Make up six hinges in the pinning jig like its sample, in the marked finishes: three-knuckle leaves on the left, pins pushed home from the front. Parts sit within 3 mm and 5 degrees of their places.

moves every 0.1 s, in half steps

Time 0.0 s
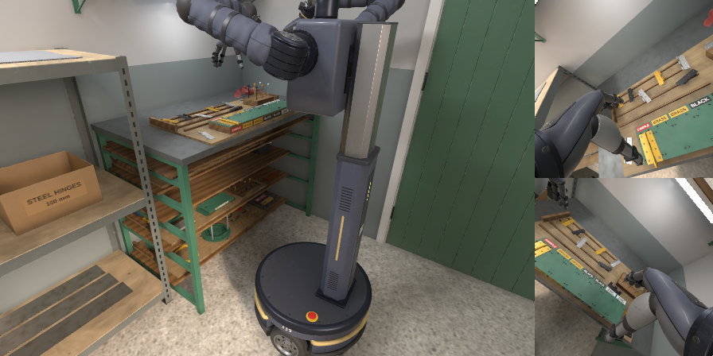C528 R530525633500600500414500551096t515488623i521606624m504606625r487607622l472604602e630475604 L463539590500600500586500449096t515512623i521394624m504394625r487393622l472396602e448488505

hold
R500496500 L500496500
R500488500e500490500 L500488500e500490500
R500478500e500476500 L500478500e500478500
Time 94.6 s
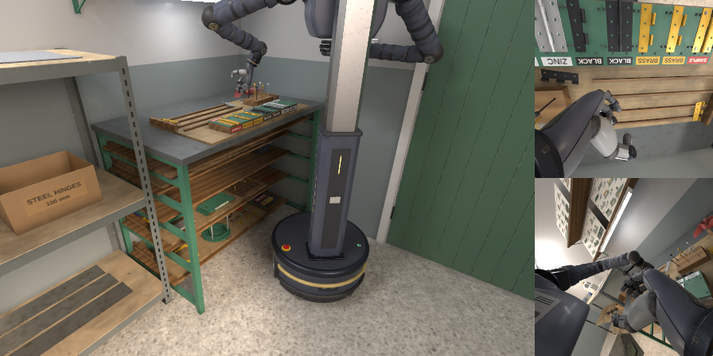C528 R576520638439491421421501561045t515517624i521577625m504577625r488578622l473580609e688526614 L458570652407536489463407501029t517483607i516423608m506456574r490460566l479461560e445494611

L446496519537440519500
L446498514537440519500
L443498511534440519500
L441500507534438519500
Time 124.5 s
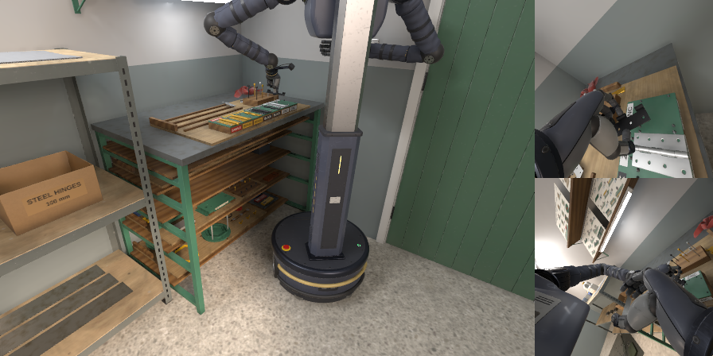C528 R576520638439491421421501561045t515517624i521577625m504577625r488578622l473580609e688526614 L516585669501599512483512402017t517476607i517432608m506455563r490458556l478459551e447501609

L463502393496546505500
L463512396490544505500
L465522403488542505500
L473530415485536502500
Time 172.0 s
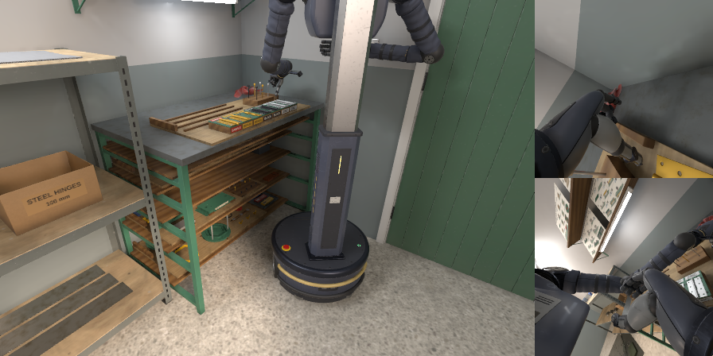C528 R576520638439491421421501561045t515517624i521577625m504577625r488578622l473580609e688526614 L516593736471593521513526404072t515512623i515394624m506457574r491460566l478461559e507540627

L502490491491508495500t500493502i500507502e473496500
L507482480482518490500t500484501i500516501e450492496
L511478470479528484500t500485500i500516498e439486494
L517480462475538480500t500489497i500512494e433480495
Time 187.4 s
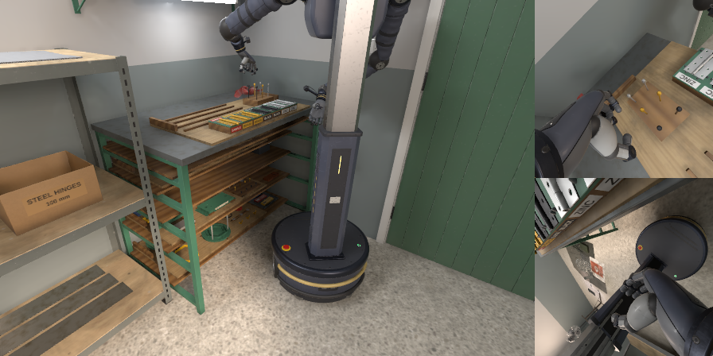C528 R564601623485492401468595497045t515517624i521577625m504577625r488578622l473580609e640537642 L474568713494597476427479434028t516483607i516423608m506457574r490459566l479461559e459505633

L463518500496440465500
L464518495496440462500
L467520489496442459500
L472522483497444458500
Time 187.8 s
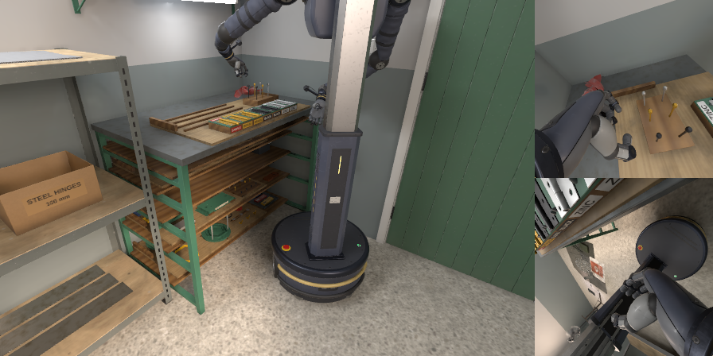C528 R564601623485492401468595497045t515517624i521577625m504577625r488578622l473580609e640537642 L468573711534592479460494409028t516483607i516423608m506457574r490459566l479461559e458509627

L474522478499446456500
L478524473501448453500
L485524468502450449500
L489526464505452446500
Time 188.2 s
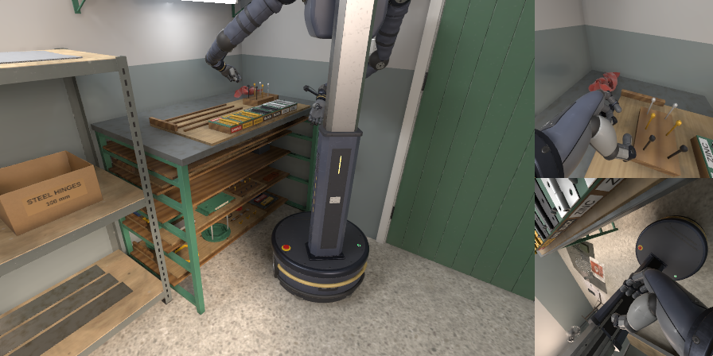C528 R564601623485492401468595497045t515517624i521577625m504577625r488578622l473580609e640537643 L465577706570572501498502400028t516483607i516423608m506457574r490459566l479461559e459516616

L493526462508456443500
L497526458509460441500
L504526456510464440500e539546468
L510526458513470440500e546542481
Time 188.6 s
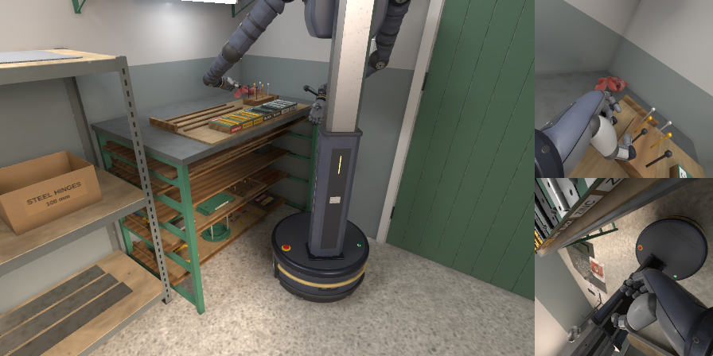C528 R564601623485492401468595497045t515517624i521577625m504577625r488578622l473580609e640537642 L465581698590533529530503405028t516483607i516423608m506457574r490459566l479461559e466527605

L525526471512478450500e552544498
L540528487509484463500e556540509
L547520504504492480500e545528510
L546514514e529518504
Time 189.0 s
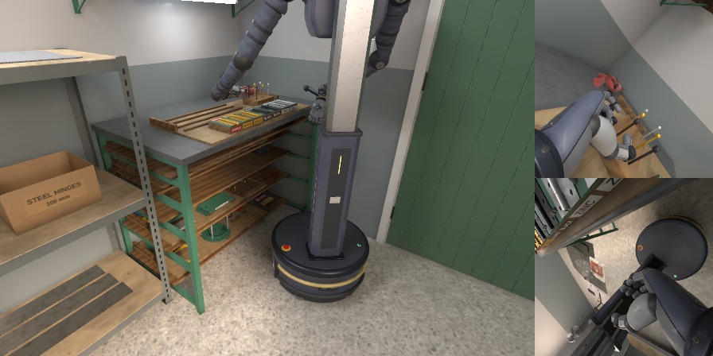C528 R564601623485492401468595497045t515517624i521577625m504577625r488578622l473580609e639537642 L474585696591510540540500408028t516483607i516423608m506457574r490459566l479461559e477535606

L535508515e514512499
L525502511
L513500506
hold
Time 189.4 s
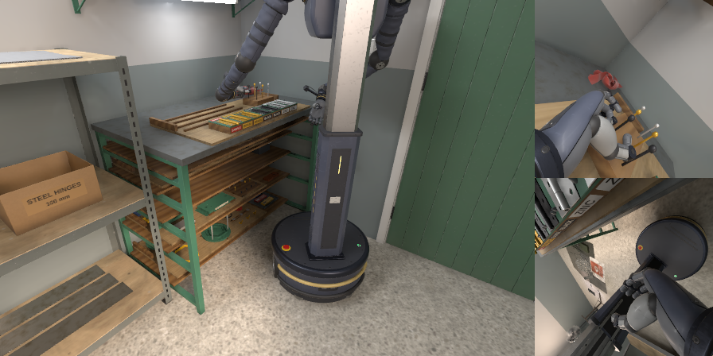C528 R564601623485492401468595497045t515517624i521577625m504577625r488578622l473580609e640537642 L478586698591510539539500408028t516483607i516423608m506457574r490459566l479461559e479537605

hold
hold
L500502500t501495500i501505500
hold
L500502500i501505500
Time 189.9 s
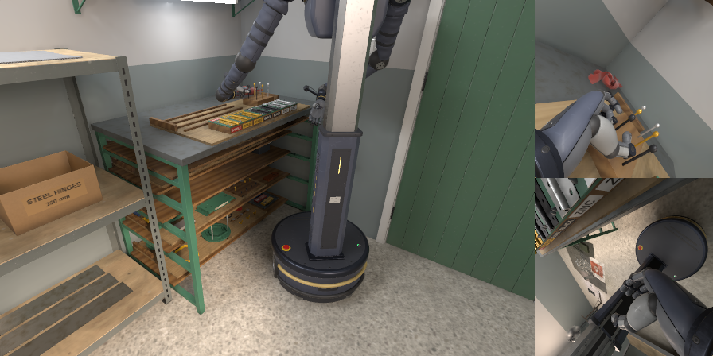C528 R564601623485492401468595497045t515517624i521577625m504577625r488578622l473580609e640537642 L478586698591511539539500408023t517480607i517426608m506457574r490459566l479461559e479537606

Lt500497500i500505500
Li500505500
Li501505500
Lt501497500i501505500
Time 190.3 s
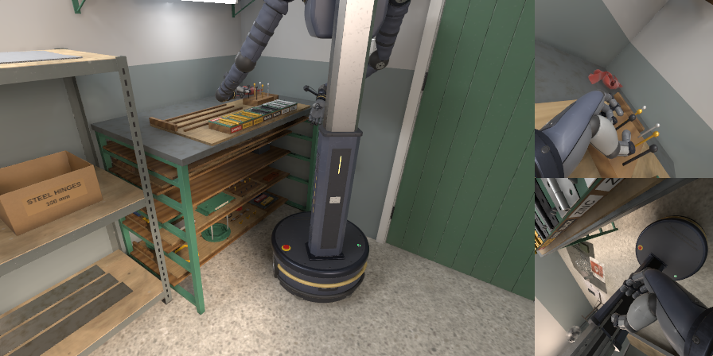C528 R564601623485492401468595497045t515517624i521577625m504577625r488578622l473580609e640537642 L478586698591511539539500408017t517477607i517433608m506457574r490459566l479461559e479537606

Li501505500
Lt500496500i500505500
Lt500496500i500505500
Lt500496500i500505500
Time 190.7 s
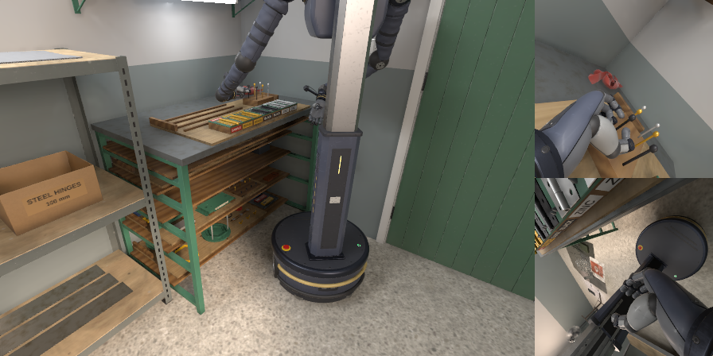C528 R564601623485492401468595497045t515517624i521577625m504577625r488578622l473580609e640537642 L478586698591511539539500408011t517473607i518438608m506457574r490459566l479461559e479537606

Lt500496500i500505500
Lt500496500i501505500
Lt500496500i501506500
Lt500496500i501506500
